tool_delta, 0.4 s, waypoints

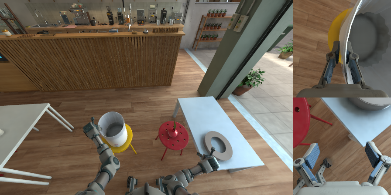R 499 991 230, 26 90 35, 82 -1 -57, 96. L -448 912 449, -7 92 39, 94 -8 34, 11. Base. Head 0 46. Camera 1599, 0 72 69, 100 0 0

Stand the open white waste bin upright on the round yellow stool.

R500500500500500500500 L499500501500501500543
